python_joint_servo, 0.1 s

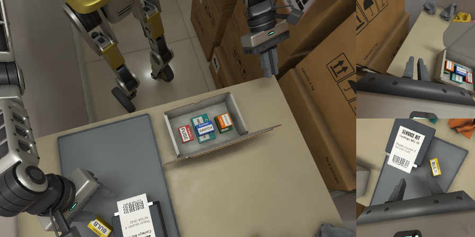R joints 30 38 -2 80 41 -91 -13, 533 -428 122, 36 6 -93, 16 -99 0, 54. L joints 30 26 -37 101 17 -63 29, 576 135 133, 75 -18 -64, -24 -97 0, 11. Torso joints 467. Base. Camera 607 -250 642, -20 19 -96, 67 74 1
right.servo_j([0.531, 0.661, -0.033, 1.393, 0.714, -1.580, -0.233])
right.gripper.move(0.054)
left.servo_j([0.525, 0.460, -0.650, 1.759, 0.297, -1.100, 0.501])
left.gripper.move(0.011)
torso.move(0.467)
base.move(0.000, 0.000, 0.000)

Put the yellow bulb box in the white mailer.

right.servo_j([0.699, 0.686, -0.077, 1.092, 0.746, -1.517, -0.456])
